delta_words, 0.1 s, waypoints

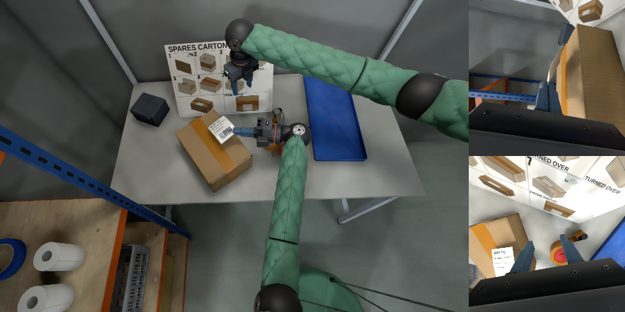R -9 640 595, 0 100 1, 82 0 57, 52. L -33 676 428, -99 6 16, 5 100 -8, 0. Base. Camera 845, -5 90 44, 100 6 0

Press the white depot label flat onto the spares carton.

R left 36 down 7 near 37 tipaway 0 close 12 L left 5 down 16 near 4 B500500500
